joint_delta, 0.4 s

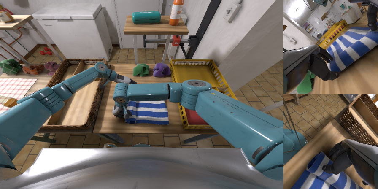R joints 66 -4 -94 83 61 -73 1, 331 94 28, -1 -43 -90, 2 90 -43, 39, tips 15 20 124, 21 74 125, 4 74 125. L joints 58 27 -67 62 112 -58 -80, 515 83 46, 0 -27 -96, 0 96 -27, 44, tips 15 -17 124, 21 -76 125, 4 -77 125. Torso joints 339. Base. Head 0 57. Camera 127 0 581, 54 0 -84, 0 -100 0

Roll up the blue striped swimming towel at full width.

R494494519498495452491510t500496500i500504500m500504500 L485475514465520500463515t500507500i500493500m500493500 B500500500
